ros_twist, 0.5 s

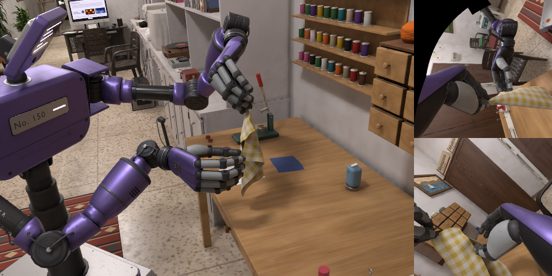R 908 180 263, 80 60 -3, 60 -80 0, 38, tips 26 49 218, 37 114 220, 7 114 219, -22 115 213, -48 119 191. L 907 266 426, 65 -27 -71, 38 93 -1, 0, tips 24 -73 217, 37 -94 222, 7 -85 218, -22 -88 213, -48 -92 191. Camera 1422 -812 860, -48 77 -42, 86 50 -9

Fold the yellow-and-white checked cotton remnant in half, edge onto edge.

right_twist: {linear: {x: 0.054, y: 0.039, z: -0.002}, angular: {x: 0.00, y: 0.00, z: 0.00}}
right_gripper: {position: 0.038}
right_thumb: {thumb_x: 0.000, thumb_y: 0.000, thumb_z: 0.000}
right_index: {index_x: 0.000, index_y: 0.000, index_z: 0.000}
right_middle: {middle_x: 0.000, middle_y: 0.000, middle_z: 0.000}
right_ring: {ring_x: 0.000, ring_y: 0.000, ring_z: 0.000}
right_little: {little_x: 0.000, little_y: 0.000, little_z: 0.000}
left_twist: {linear: {x: 0.000, y: 0.000, z: 0.000}, angular: {x: 0.00, y: 0.00, z: 0.00}}
left_gripper: {position: 0.000}
left_thumb: {thumb_x: 0.000, thumb_y: 0.000, thumb_z: 0.000}
left_index: {index_x: 0.000, index_y: 0.000, index_z: 0.000}
left_middle: {middle_x: 0.000, middle_y: 0.000, middle_z: 0.000}
left_ring: {ring_x: 0.000, ring_y: 0.000, ring_z: 0.000}
left_little: {little_x: 0.000, little_y: 0.000, little_z: 0.000}
